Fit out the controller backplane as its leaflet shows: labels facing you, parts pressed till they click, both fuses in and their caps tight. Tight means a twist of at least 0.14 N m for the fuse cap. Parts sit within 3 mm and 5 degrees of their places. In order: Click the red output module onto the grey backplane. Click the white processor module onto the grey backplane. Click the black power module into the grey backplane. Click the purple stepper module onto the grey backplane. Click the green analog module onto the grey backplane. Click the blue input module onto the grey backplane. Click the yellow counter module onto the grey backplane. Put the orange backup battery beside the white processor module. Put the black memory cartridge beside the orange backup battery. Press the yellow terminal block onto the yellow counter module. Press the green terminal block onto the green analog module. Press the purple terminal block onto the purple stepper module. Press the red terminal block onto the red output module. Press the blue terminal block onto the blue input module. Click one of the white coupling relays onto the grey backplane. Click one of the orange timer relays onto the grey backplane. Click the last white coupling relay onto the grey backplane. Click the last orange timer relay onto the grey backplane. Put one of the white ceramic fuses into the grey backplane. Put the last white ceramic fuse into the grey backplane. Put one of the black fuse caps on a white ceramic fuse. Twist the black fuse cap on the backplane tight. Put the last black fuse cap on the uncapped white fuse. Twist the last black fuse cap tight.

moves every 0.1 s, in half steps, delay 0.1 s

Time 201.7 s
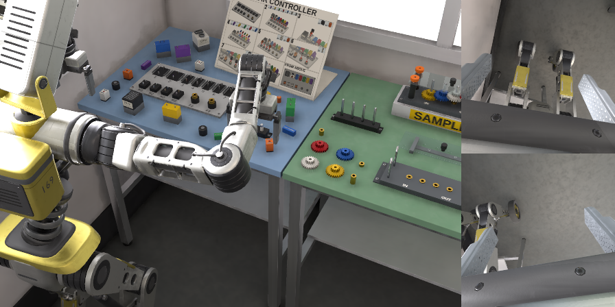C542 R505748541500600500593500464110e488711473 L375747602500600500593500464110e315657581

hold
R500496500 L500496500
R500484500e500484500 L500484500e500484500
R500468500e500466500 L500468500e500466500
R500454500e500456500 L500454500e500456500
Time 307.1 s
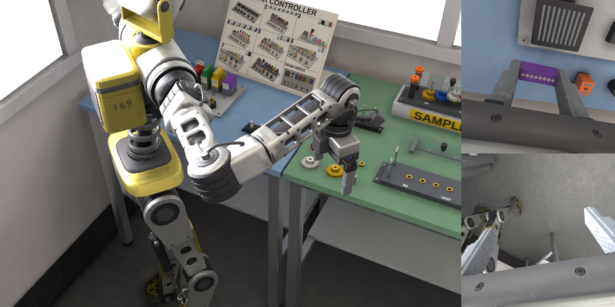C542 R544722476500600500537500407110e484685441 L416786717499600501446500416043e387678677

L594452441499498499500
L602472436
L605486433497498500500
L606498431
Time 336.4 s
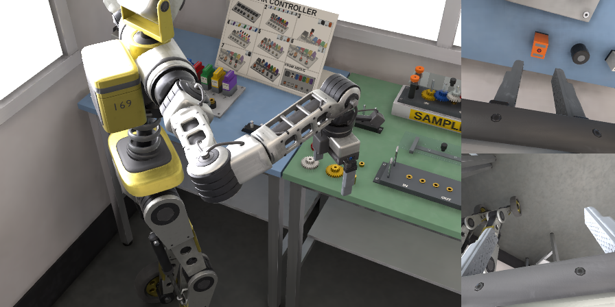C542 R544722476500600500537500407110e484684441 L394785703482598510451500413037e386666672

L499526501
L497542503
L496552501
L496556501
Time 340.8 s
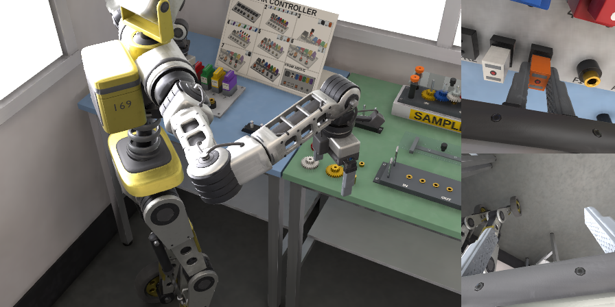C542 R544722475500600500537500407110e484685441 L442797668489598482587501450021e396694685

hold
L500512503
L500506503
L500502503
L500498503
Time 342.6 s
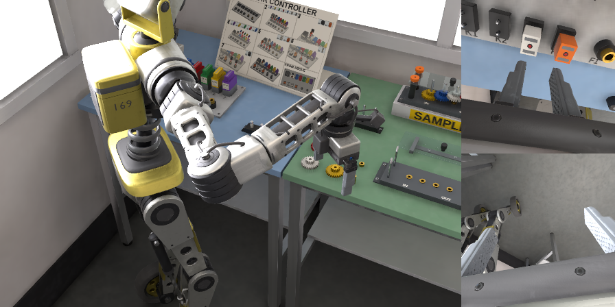C542 R545722476500600500537500407110e484685441 L431785669489598482587500450031e389680679

L371498509
L373500511500498500500
L373502511
L375502511e468480462
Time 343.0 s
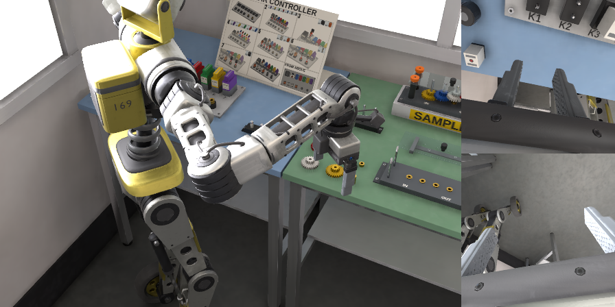C542 R545722476500600500537500407110e484685441 L404785670490598482588500452039e384666669

L383502509500500500500
L402502506
L428502504
L458500503
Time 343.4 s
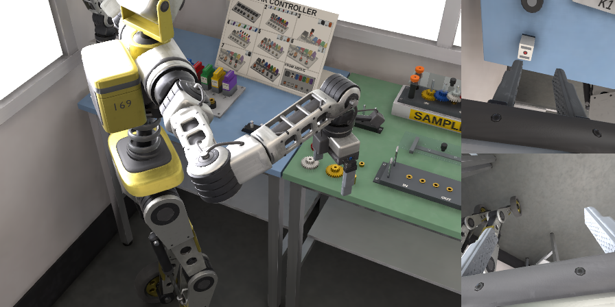C542 R544722476500600500537500407110e484684441 L381785672490598482588500452039e377663661

L482500501
L496500501
hold
hold
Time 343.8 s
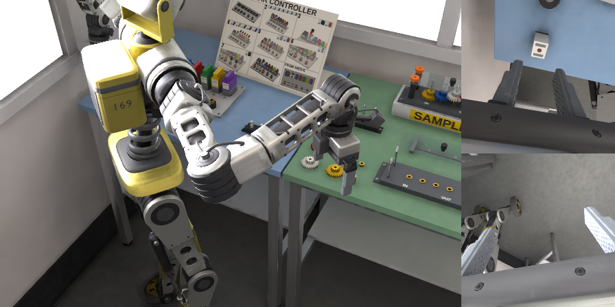C542 R545722476500600500537500407110e484684441 L377785672490598482588500452039e375663659

L500512500500498500500
L499526499
L500542497
L500552497
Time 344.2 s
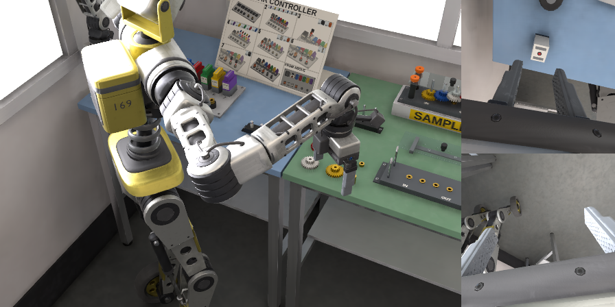C542 R545722476500600500537500407110e484684441 L377789672490598482588500453039e375665661

L499556496
L499552499
L500542500
L500528500
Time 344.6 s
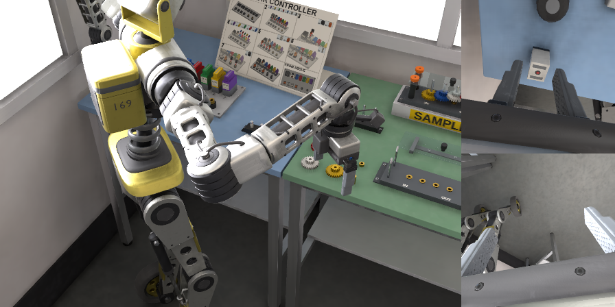C542 R544722476500600500537500407110e484684441 L377800672490598481588500453039e377674669

L499514499
L500504500500500500461
hold
hold
hold
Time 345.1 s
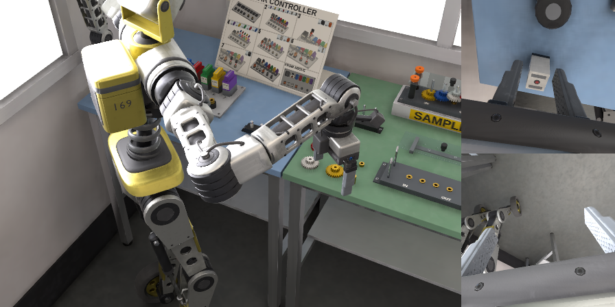C542 R545722476500600500537500407110e484684441 L377803672490598481588500453039e379678671

hold
hold
L500498500
L504482501
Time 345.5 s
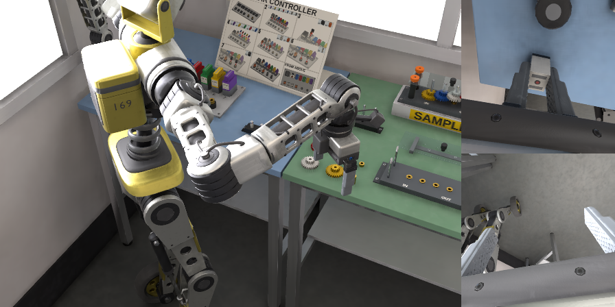C542 R545722476500600500537500407110e484684441 L377803672490598481588500453021e379678671

L513464501
L535458504
L561462510
L589468516
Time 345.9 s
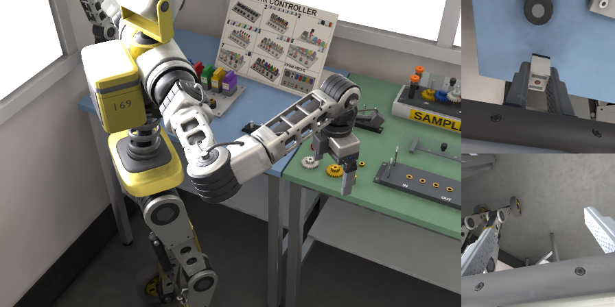C542 R544722475500600500537500407110e484684441 L382796672490598482588500453021e378673669

L606472519500502500500e520496511
L614476519e514508514
L612478519500502500500
L602486518499502499500
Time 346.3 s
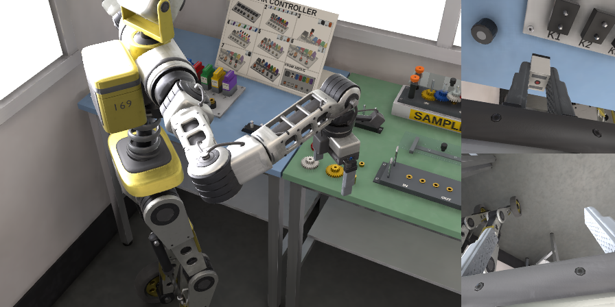C542 R545722476500600500537500407110e484685441 L404790677490598482588501452021e382671671

L588498515499502499500
L561512510
L534522506
L514516503
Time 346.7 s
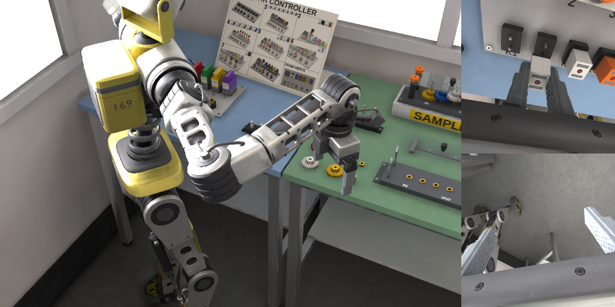C542 R545722476500600500537500407110e484685441 L420790679489598481587500451021e386677676

hold
L500500500
hold
L500502500
L499510501500502500500
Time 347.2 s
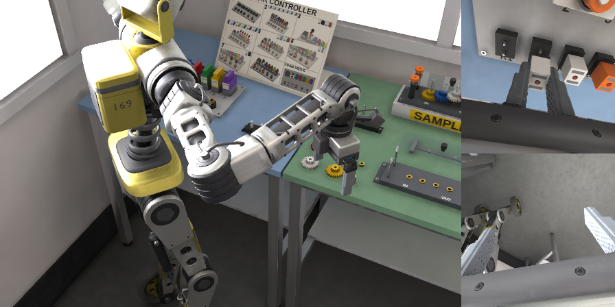C542 R545722476500600500537500407110e484685441 L422792680490598482587500451021e387679677

L499516501
L500518500
L501514501
L500512500
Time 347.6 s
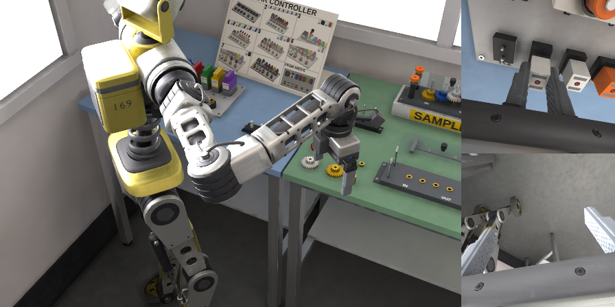C542 R545722476500600500537500407110e484685441 L422795680490598482587500450021e388681679

L500512500
L500516500
L500518500
L500520500
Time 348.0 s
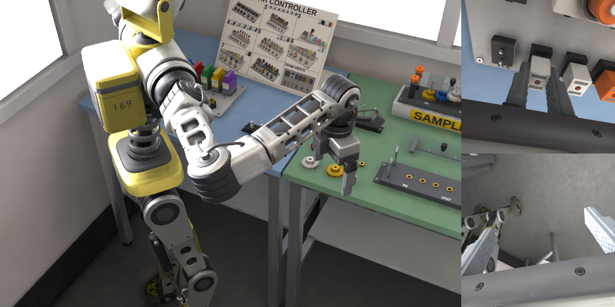C542 R545722475500600500537500407110e484684441 L422797680490598482587500450021e389682679

L499518501
hold
hold
L500512500
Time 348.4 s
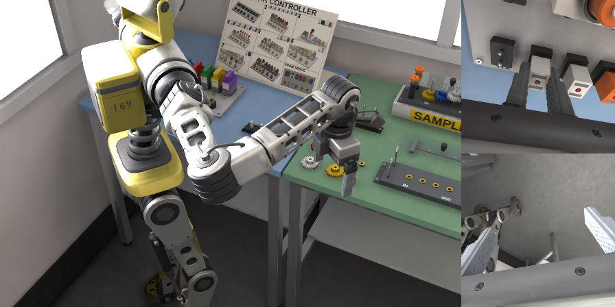C542 R545722475500600500537500407110e484684441 L422797680490598482587500450021e389683680

L500506500
L500502500
L499498501
hold
hold
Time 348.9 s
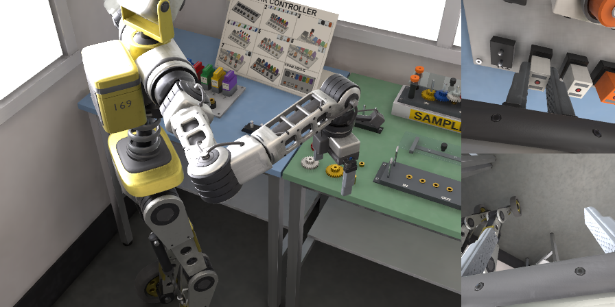C542 R545722476500600500537500407110e484685441 L422797680490598482587500450021e389683679

L500498500501500501515
L500498500501500501510
hold
hold
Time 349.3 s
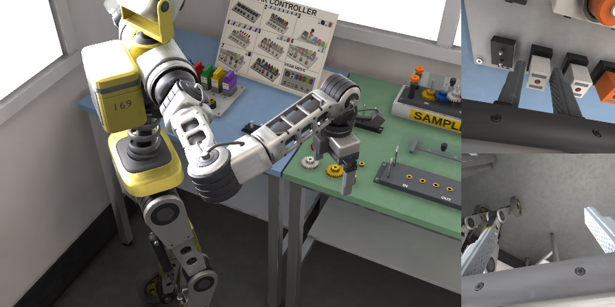C542 R545722476500600500537500407110e484685441 L422797680489598482587500450031e389683679

L500496500
L501478499499502499500
L506460494
L521448482501506499500
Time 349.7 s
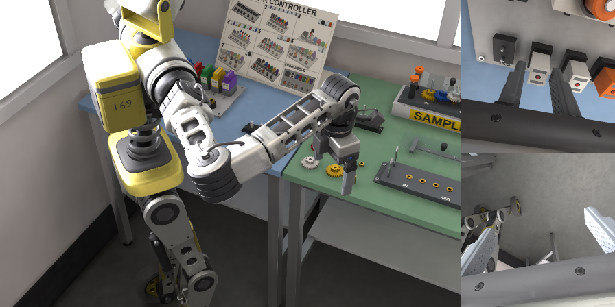C542 R545722476500600500537500407110e484685441 L422794680490598482586500450031e388681679

L540450466501512499500
L561464445503518497500
L580482430504524499514
L590496420503526497500
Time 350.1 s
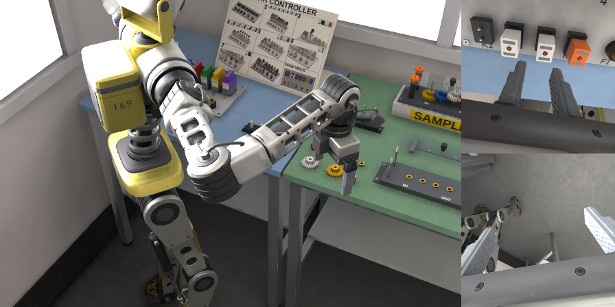C542 R544722476500600500537500407110e484685441 L432785671489598485581500441032e387677677

L594502419504526496500
L594502419504528496500
L595502417504528496500
L594502416503528494500
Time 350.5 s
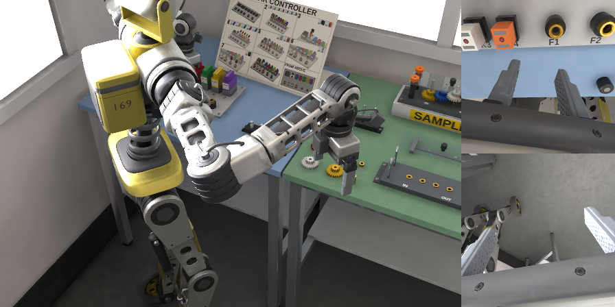C542 R544722476500600500537500407110e484685441 L451784654489599490567500426045e397694685

L592502417503526494500e606614508
L592502417503526494500
L595502417503528494500
L594504416501528496500
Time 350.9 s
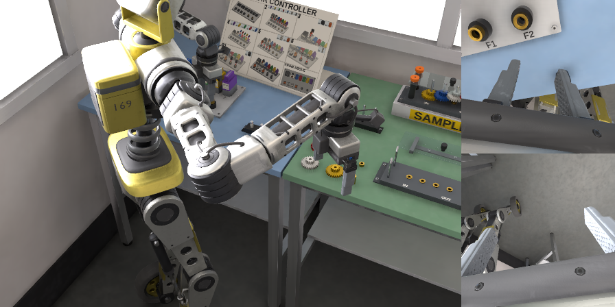C542 R545722476500600500537500407110e484685441 L472785636491599495551500414045e419719687

L594502416501528496500
L594502416503528494500
L594502416501528493500
L594502416501528493500
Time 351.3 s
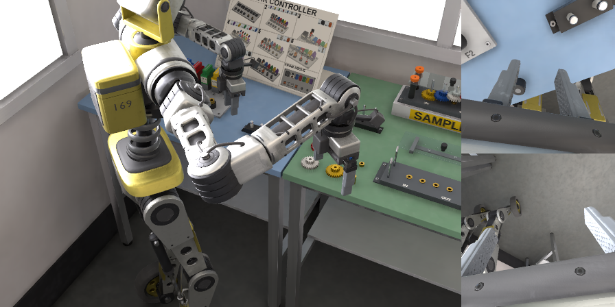C542 R545722476500600500537500407110e484685441 L492785619494600498533500405045e446734677

L592502417501528493500e601508428
L588502421500526494500
L581500428499524493500
L561500445500518494500
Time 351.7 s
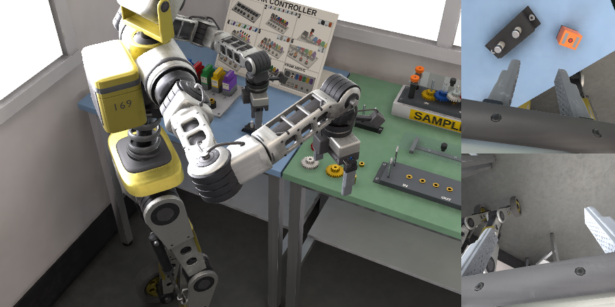C542 R545722476500600500537500407110e484685441 L511786602497600500514500401045e468737662

L540500463499512496500
L520502483
L507500496
L501500499
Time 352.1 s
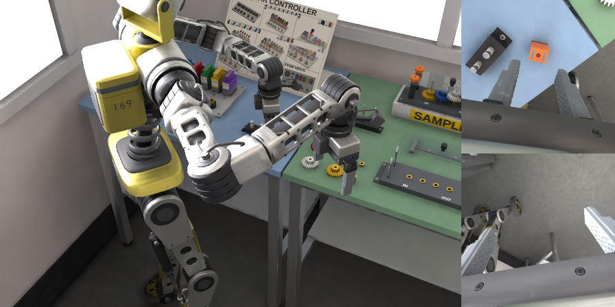C542 R545722476500600500537500407110e484685441 L518786595500600500506500400045e476737653

hold
L500502500
L499512501
L499526501
L500542500
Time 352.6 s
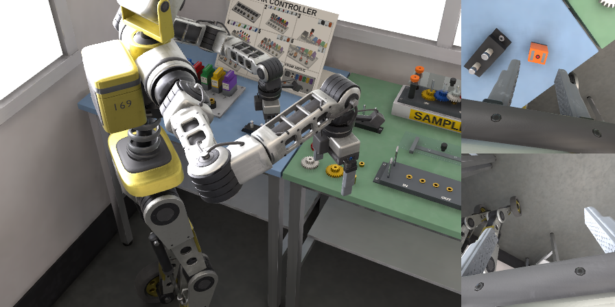C542 R545722476500600500537500407110e484685441 L518787595500600500506500400045e475737653

L501552499
L500556500501500499500
L500554500
L500542500
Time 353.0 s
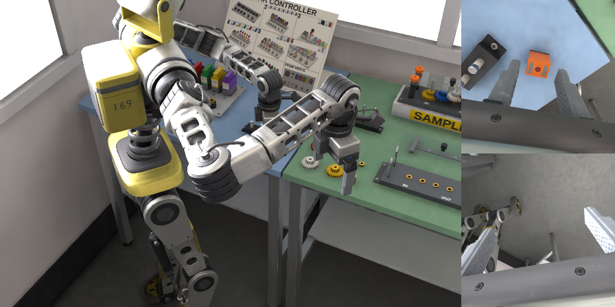C542 R545722476500600500537500407110e484685441 L519798595500600500506500400045e473741652

L500530500
L500514500500500500500
L500504500500500500460
L500500500500500500460
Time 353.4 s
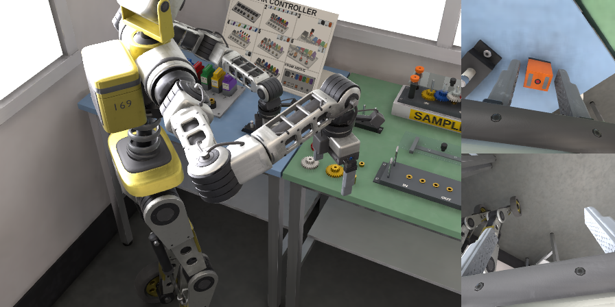C542 R545722476500600500537500407110e484685441 L519804595500600500506500400045e472743650

L500500500500500500464
hold
L499496501
L496478504
L490458510500502500500
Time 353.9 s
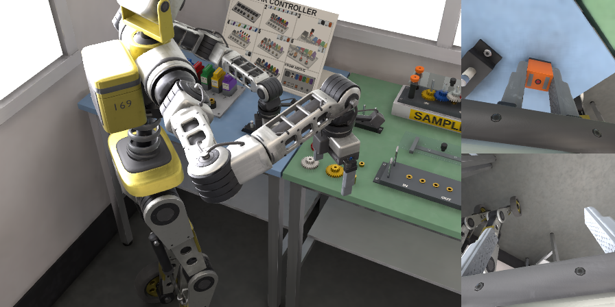C542 R545722476500600500537500407110e484685441 L518803595500600500506500400027e472743650

L470450527500506500500e488476542
L446450545500508500500
L425456563501512501500
L415460573500514503500
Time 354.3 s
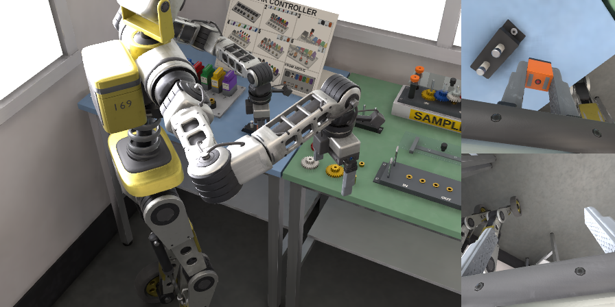C542 R545722476500600500537500407110e484685441 L510793602501600500502500400027e469739659

L408470580500514503500
L406480581500514500500
L403488581500514500500
L403490581500516503500
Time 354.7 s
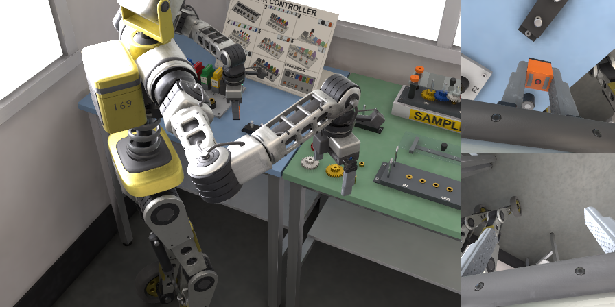C542 R545722476500600500537500407110e484685441 L491787619501600500491500400027e451733676

L403490581500516503500
L405492583501514501500
L405492583500514500500
L403490581499514501500
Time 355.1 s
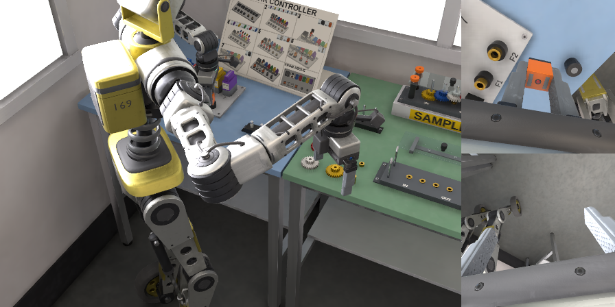C542 R545722476500600500537500407110e484685441 L470785636500600500480500402027e424720687

L405490583499514501500
L405492583501516501500
L405492583501516501500e397386456
L405490583500514500500e411394441
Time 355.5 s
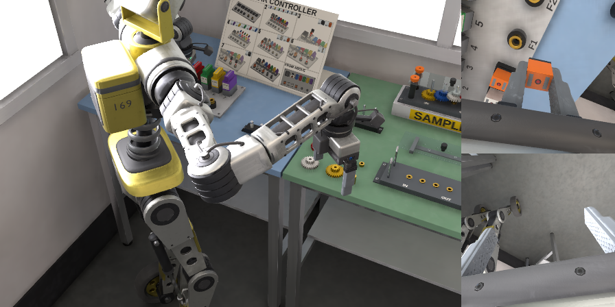C542 R544722476500600500537500407110e484685441 L450783653500600500469500405027e397696685

L405494583500514500500e428404439
L403498581501514501500e449416443
L405502583501516501500e469432452
L406506581500516500500e483448463
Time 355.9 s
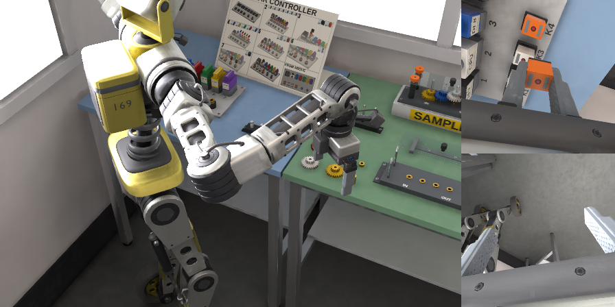C542 R544722476500600500537500407110e484685441 L429782671500600500460500409027e381676672

L416522572500514500500
L432538559503510500500
L456546538501508501500
L477540520
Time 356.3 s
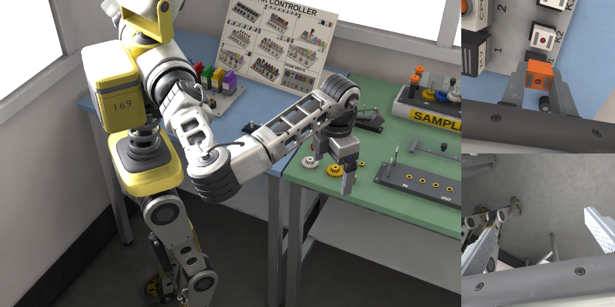C542 R544722476500600500537500407110e484685441 L413788685500600500452500412027e380670669

L491524506
hold
L500500500
hold
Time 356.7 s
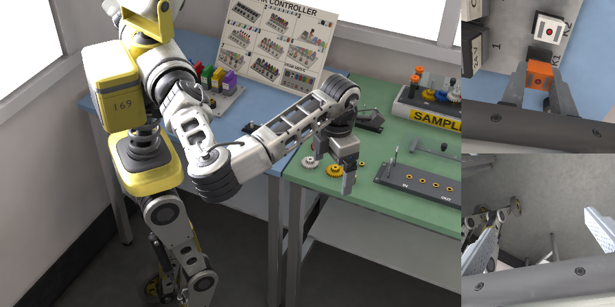C542 R545722476500600500537500407110e484685441 L411792686499600500451500413027e382673672

hold
L500510500499502499500
L500518500
L500520500
L501516499
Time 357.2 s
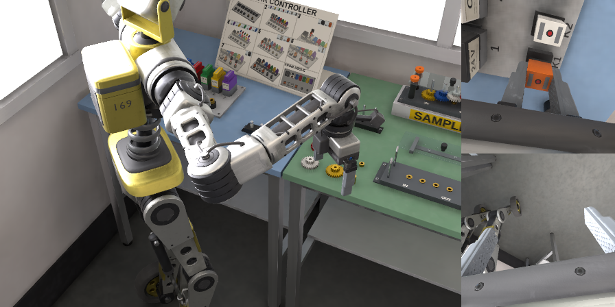C542 R544722476500600500537500407110e484685441 L411795686500600499450500414027e382675673

L500512500
L500512500501500499500
L500514500
L500518500
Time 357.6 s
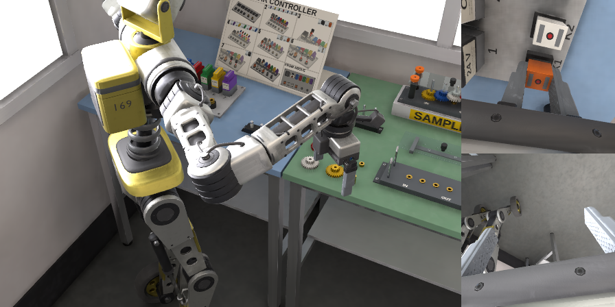C542 R545722475500600500537500407110e484685441 L411797686501600500450500413027e383676674

L501520501
L500518500
L500518500
hold
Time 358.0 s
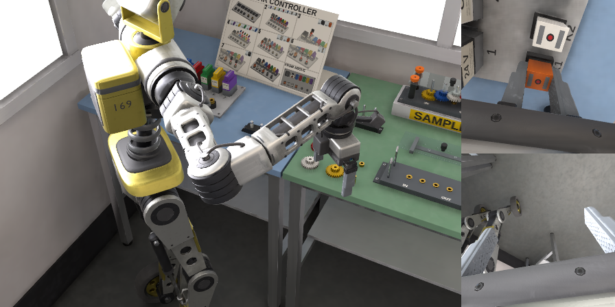C542 R545722475500600500537500407110e484685441 L411798686500600500450500413027e384677675

L500512500
L500506500
L500502500
L501498501
hold
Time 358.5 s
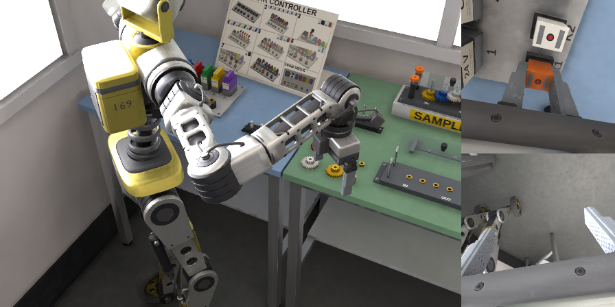C542 R545722476500600500537500407110e484685441 L411798686501600500450500413027e384677674

hold
hold
L500498500500500500514
L500498500500500500510
hold
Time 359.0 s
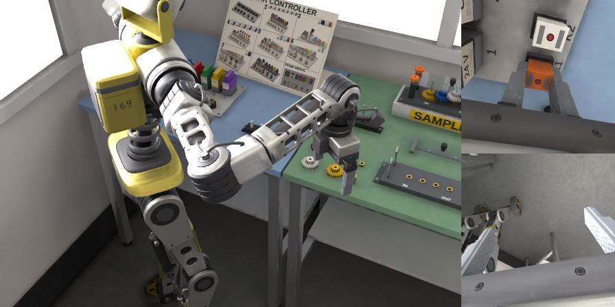C542 R544722476500600500537500407110e484685441 L411798686500600500450500413029e384677674

hold
L501488499
L504468499e485480482
L516452490
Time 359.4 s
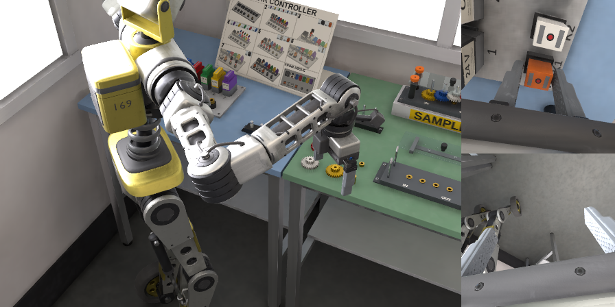C542 R545722476500600500537500407110e484685441 L411797686500600500450500413037e383676674

L533444476
L557454458
L580472441
L597490430499500499490
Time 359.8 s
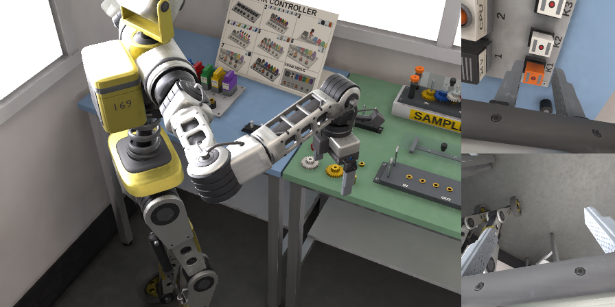C542 R544722475500600500537500407110e484685441 L418786681500600500450500413037e380671669

L602498427
L602500427500500500500
L599502427
L602502427
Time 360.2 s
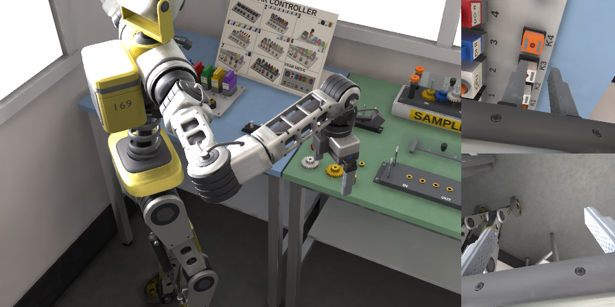C542 R544722476500600500537500407110e484685441 L439785666500600500450500414027e386682678

L602502427
L602502427
L599502427
L599500427e627594504
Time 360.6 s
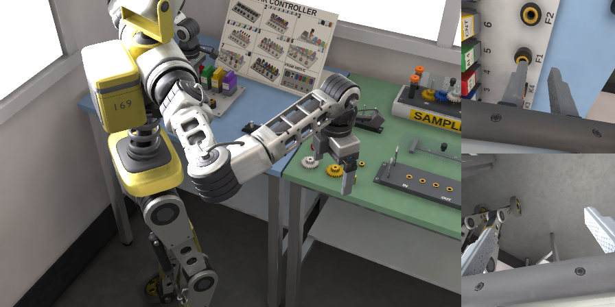C542 R544722476500600500537500407110e484685441 L461785651501600500450500413027e404704687

L601500426
L601500426500500500500
L601502426
L598502428
